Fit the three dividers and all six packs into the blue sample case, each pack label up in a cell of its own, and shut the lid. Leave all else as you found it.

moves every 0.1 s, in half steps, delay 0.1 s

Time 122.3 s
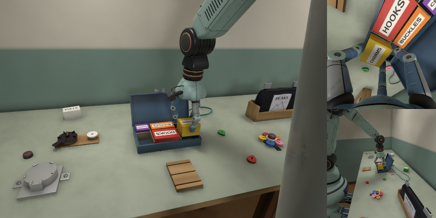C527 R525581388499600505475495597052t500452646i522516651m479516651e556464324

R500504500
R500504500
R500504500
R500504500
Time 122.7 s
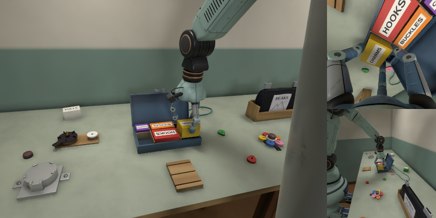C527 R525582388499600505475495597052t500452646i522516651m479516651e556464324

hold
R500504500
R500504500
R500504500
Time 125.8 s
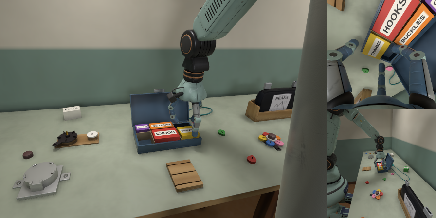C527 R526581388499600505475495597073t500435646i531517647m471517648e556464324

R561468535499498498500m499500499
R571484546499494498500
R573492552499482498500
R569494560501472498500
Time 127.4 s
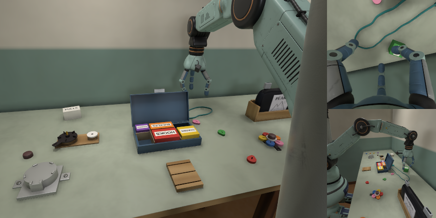C527 R534574447500600500413500550073t500435646i529517647m471517647e554495362

R422518529500478500500
R432524521502490501500
R451526514
R471524507
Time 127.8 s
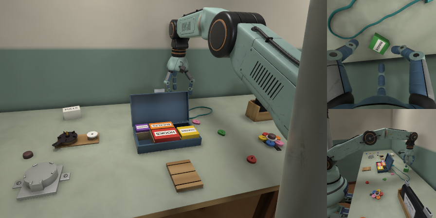C527 R518578452501600500407501538073t500435646i529517647m471517647e545512369

R489516501
hold
hold
hold
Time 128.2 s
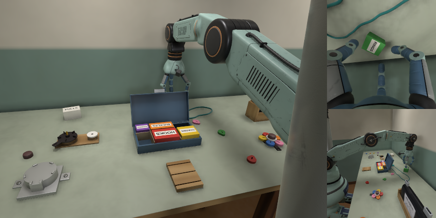C527 R516581453500600500407500538073t500435646i529517647m471517647e543516370

Rt500497500i497498500m504498500
Ri497498501m503498501
Ri497498501m503498501
Ri497498500m504498500
Ri496497500m505497500
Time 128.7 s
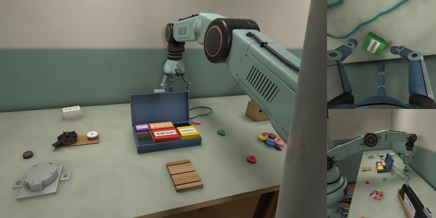C527 R516581453500600500407500538070t500433646i527516647m473515647e544515370

Ri495497499m505497499
Rm505497499
Ri496498499
hold
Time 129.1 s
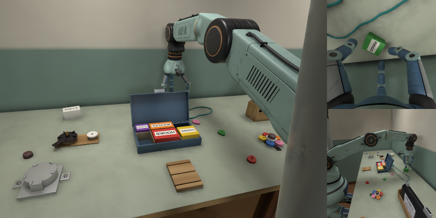C527 R516581453500600500407500538063t500432646i522513647m478512647e544515370

Ri498499500
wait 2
R500502500
R500506500
R500510500
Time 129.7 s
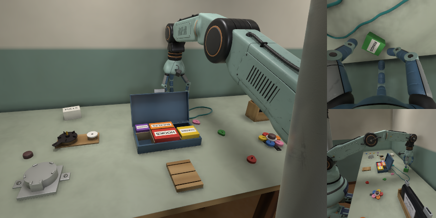C527 R516581453500600500407500538060t500432646i520512647m480511646e544515370

R500512500
R500512500
R500512500
R500512500498500501500
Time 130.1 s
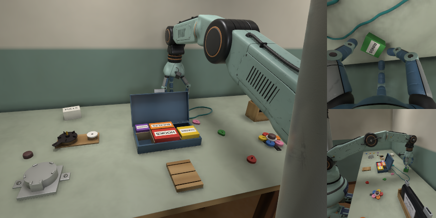C527 R516584453500600500407500538060t500432646i520512647m480511646e544516370

R500512500
R500512500
R500512500
R500512500
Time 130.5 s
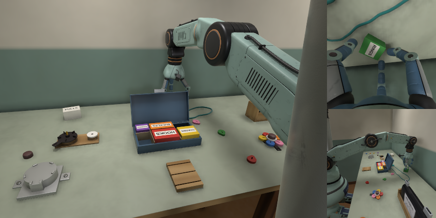C527 R516586453500600499407500538060t500432646i520512647m480511646e544517371

R500512500
R500510500
R500510500
R500508500
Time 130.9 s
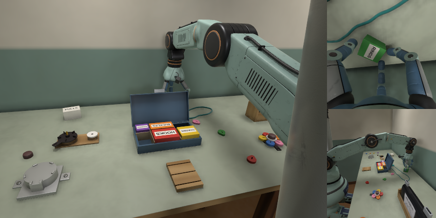C527 R516589453500600499407500538060t500432646i520512647m480511646e544518371

hold
hold
R499500502
hold
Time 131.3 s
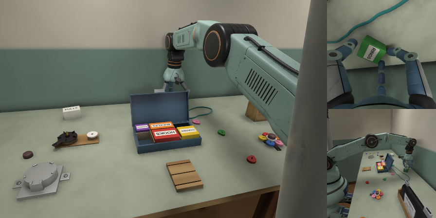C527 R516590453500600499407500538060t500432646i520512647m480511646e544518371

hold
Rt500512501i497498500m503498500
hold
Rt500512501i497498501
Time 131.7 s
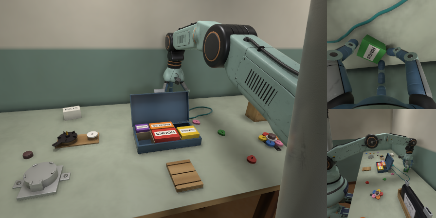C527 R516590453500600499407500538054t500438647i519511647m481511646e543518371

Rt500511500i497498500m503498500
Rt500512500
Rt500513499i497498500m503498500
Rt500513499i498497500
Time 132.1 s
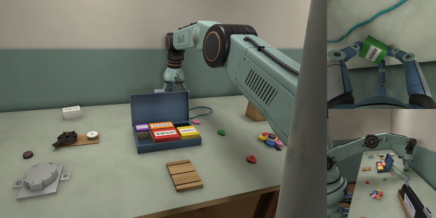C527 R516590453500600499407500538047t500446648i517511647m483511647e543518371

Rt500513499i498496500
Rt500513499
hold
hold
R502488499
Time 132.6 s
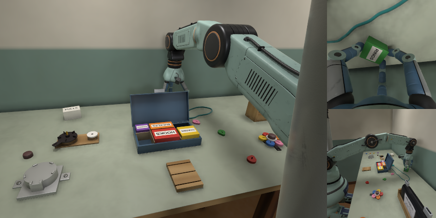C527 R516590453500600499407500538047t500448647i517513649m483513648e544518371

R507470498
R518448494
R529438491
R551450480500512500500
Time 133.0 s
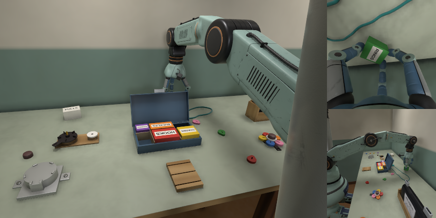C527 R519582452500600499407500538047t500449647i517514649m483514648e546511369

R570470469500524500500
R579482461500530500500
R576488456500532500500
R570490446500532500500
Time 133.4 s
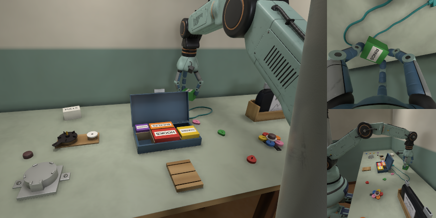C527 R531576446499600500414499551047t500449647i517514649m483514648e552498363

R561490435500532500500
R546492427500532500500
R537494421500534500500
R526496416500534500500
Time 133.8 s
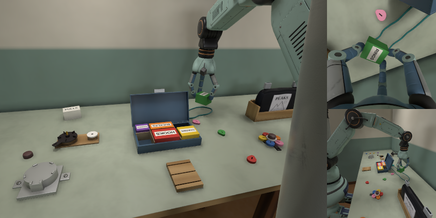C527 R545574433498600501429498571047t500449647i517514649m483514648e558482351

R519498412500532500500
R507498411500532500500
R492496413500532500500
R472496418500532500500
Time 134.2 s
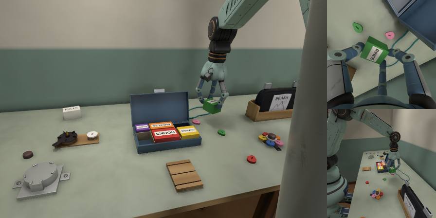C527 R549574414498600503449497586047t500449647i517514649m484514648e561470336

R455498426498532501500
R440500439498524501500
R428500452500516500500
R420500460500508500500
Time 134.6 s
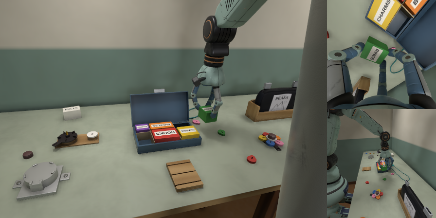C527 R538573397499600504471496596047t500449647i517514649m484514648e559463324

R418500464
R419498468
R417498468
R417500468
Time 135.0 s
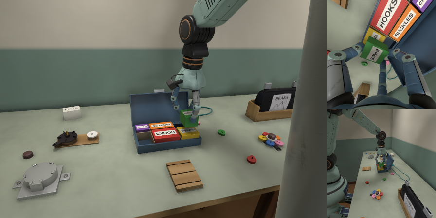C527 R523573389499600504473496596047t500449647i517514649m484514648e556463322

R416502465
R416502467
R417502470
R421508477
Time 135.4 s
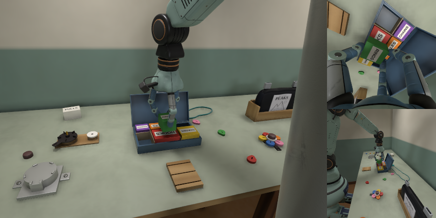C527 R502573381499600504473496596047t500449647i517514649m484514648e549465323

R431516488
R458524495
R482528499
R498516499
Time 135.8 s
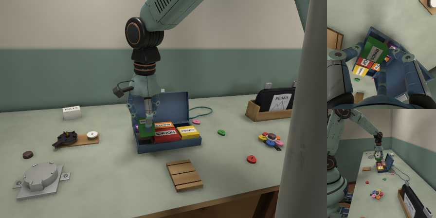C527 R490577379499600504473496596047t500449647i517514649m484514648e544468326

R500506500
hold
hold
hold
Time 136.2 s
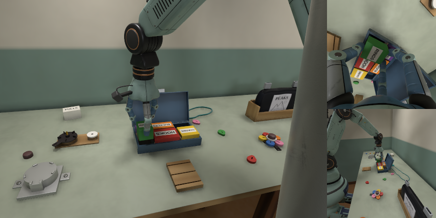C527 R490579379499600504473496596047t500449647i517514649m484514648e543468327

R502502499
R502504499500502500500
R502506499
R502508499500502500500
R502508499
